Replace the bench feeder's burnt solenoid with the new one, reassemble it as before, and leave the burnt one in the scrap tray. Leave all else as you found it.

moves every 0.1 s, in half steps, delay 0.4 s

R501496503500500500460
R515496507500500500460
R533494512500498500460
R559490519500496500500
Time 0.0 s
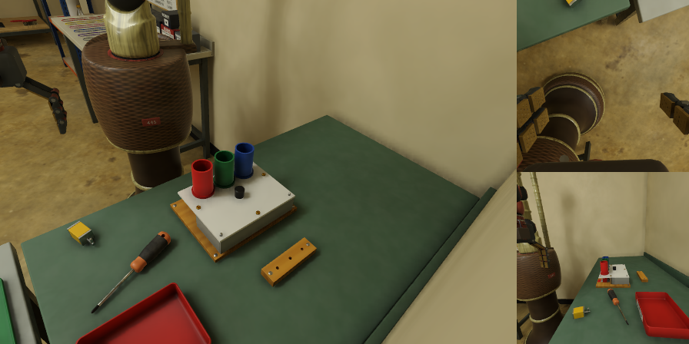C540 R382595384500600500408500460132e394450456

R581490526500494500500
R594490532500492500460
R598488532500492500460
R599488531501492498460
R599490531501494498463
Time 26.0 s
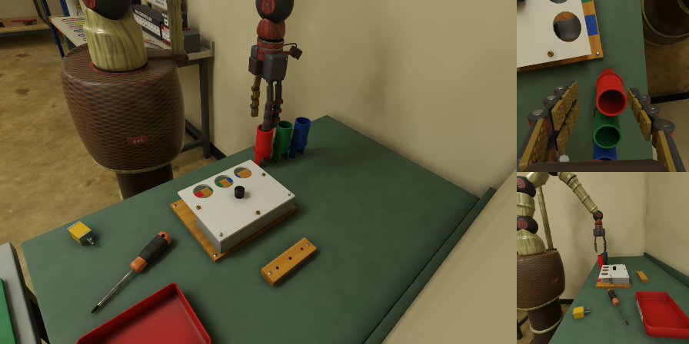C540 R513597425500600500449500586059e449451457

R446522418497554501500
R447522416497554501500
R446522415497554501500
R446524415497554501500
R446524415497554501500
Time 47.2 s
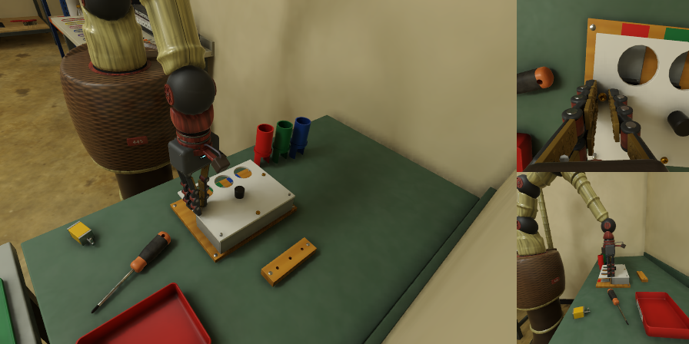C540 R478623367500600500567500574012e442470419

hold
hold
R497496501498450499500
R497496501498402499500
R496496500500384500500
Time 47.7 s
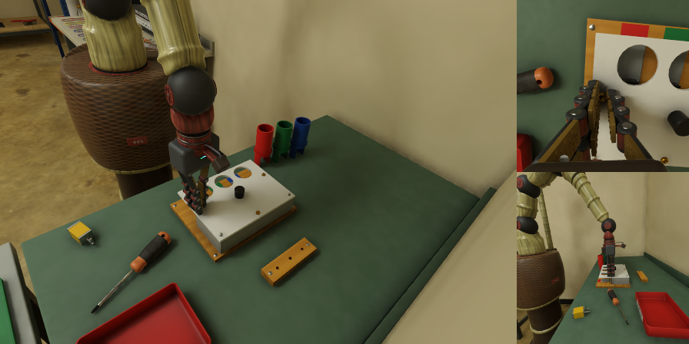C540 R478623367500600500567500574008e442470419

R496496500500382500500
R496496500500382500500
R496496500500382500500
R496496500501382498500
R496496500501382498500
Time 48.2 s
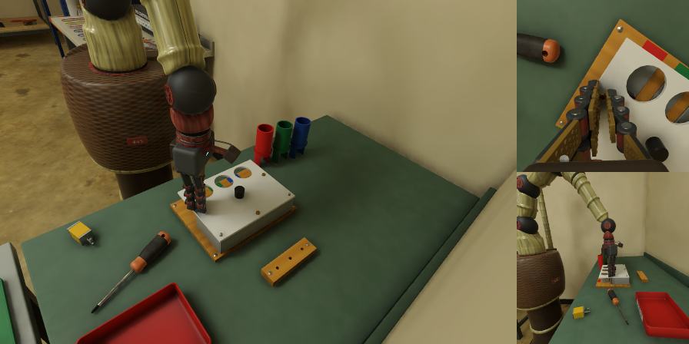C540 R478623367500600500515500599007e442470419

R496496500500382500500
R496496500500382500500
R496496500500382500500
R496496500500382500500
R497496501500382500500
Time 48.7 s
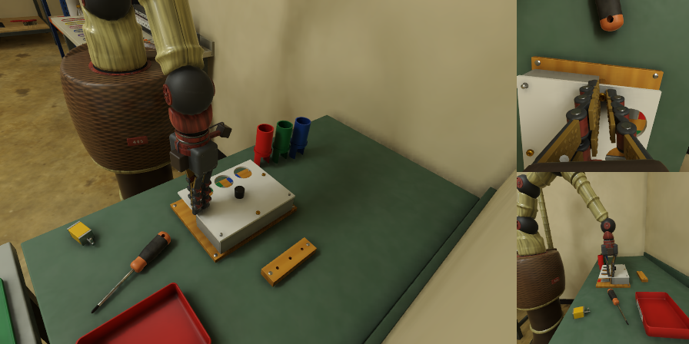C540 R477623367500600500417500556007e441470419

R498496499500382500500
R497496501500382500500
R497496501500382500500
R497496501500382500500
R497496501500382500500
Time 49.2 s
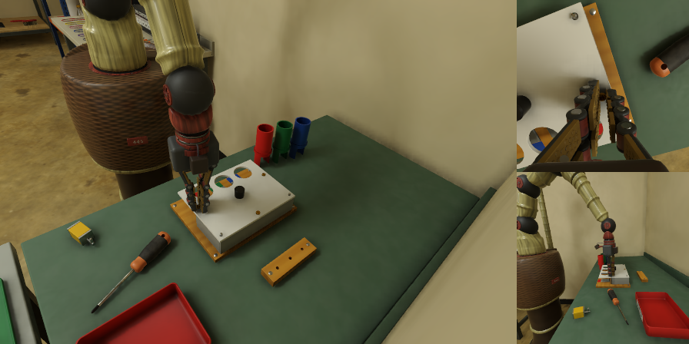C540 R477623366500600500413500450007e441470419

R497496501500382500500
R497496501500382500500
R497496501500382500500
R497496501500382500500
R497496501500382500500
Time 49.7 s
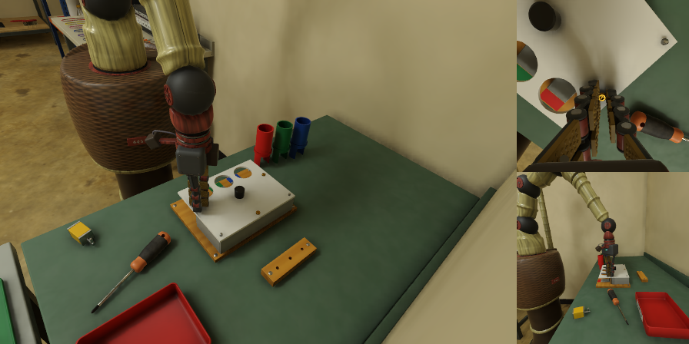C540 R478623366500600500507500400007e442470419

R497496501500382500500
R497496501500382500500
R497496501500390500508
R497496501500432500500
R497496501500486500500
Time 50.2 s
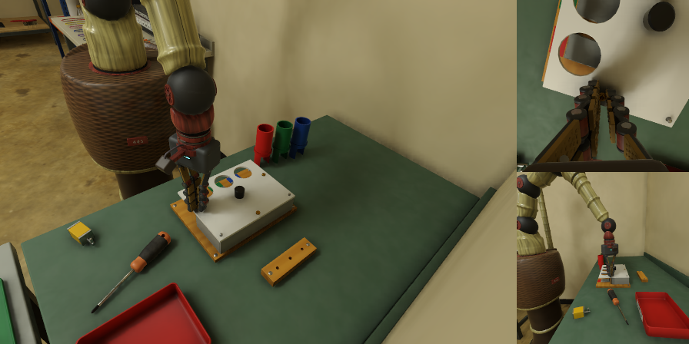C540 R478622366500600500593500463007e442470419

R496496500500548500500
R496494500500596500500
R497494501500614500500
R499496502500616500500
R497498501499618502500
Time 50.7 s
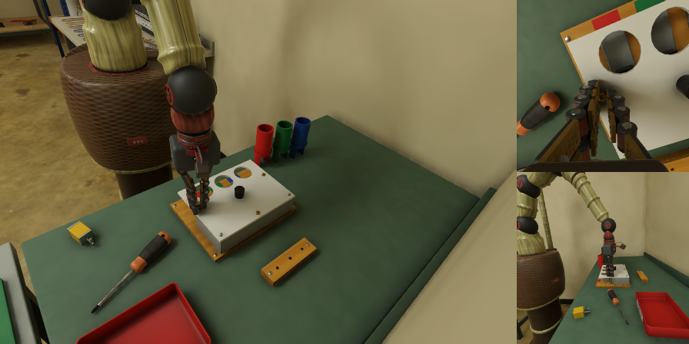C540 R478622367500600500594500534010e442470419

R497498501499618502500
R497496501500618500500
R497496501500618500500
R496496500500618500500
R497496501499616502500
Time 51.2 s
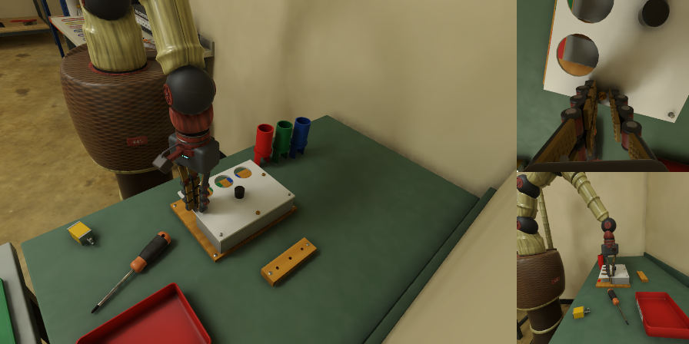C540 R478622366500600500579500438015e442470419

R496496502499616502500
R496496502498618499500
R496496502498618499500
R496496502500618500500
R498498503500618500500
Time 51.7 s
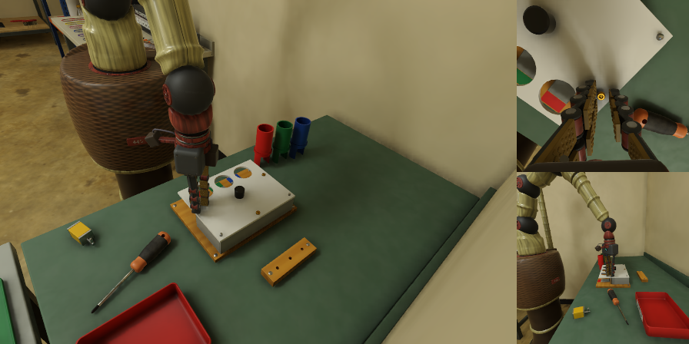C540 R477622366500600500479500402015e442470419

R499498502500618500500
R499496502500618500500
R497496501500618500500
R496496502500616500500
R498496503500616500500
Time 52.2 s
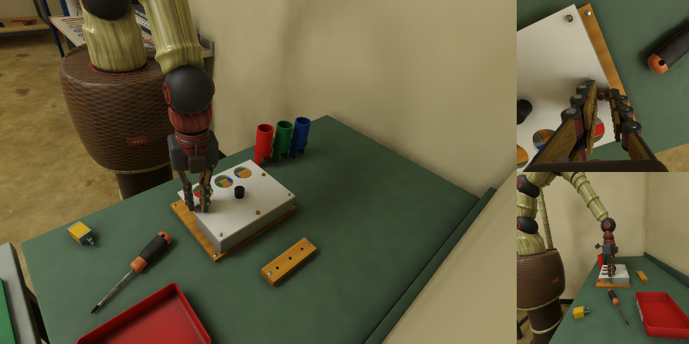C540 R477622366500600500403500476015e441469419

R499496502498618499500
R499496502497618501500
R499496502500618500500
R499498502500618500500
R497498501500618500500
